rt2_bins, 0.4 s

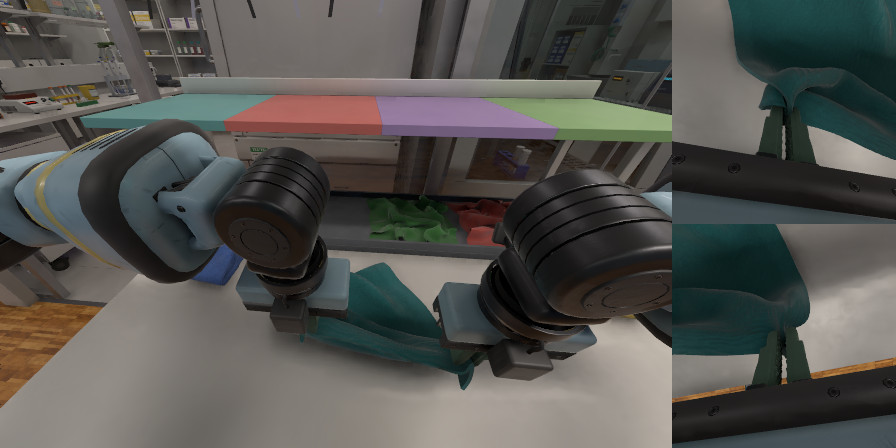R 396 -136 922, 16 0 -99, -1 -100 0, 7. L 418 68 923, 16 0 -99, 0 -100 0, 6. Base. Head 6 35. Camera 232 9 1224, 81 8 -58, 10 -99 0

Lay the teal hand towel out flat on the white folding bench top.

0 99 128 96 128 149 128 237 100 128 97 128 149 128 245 128 128 128 128 128
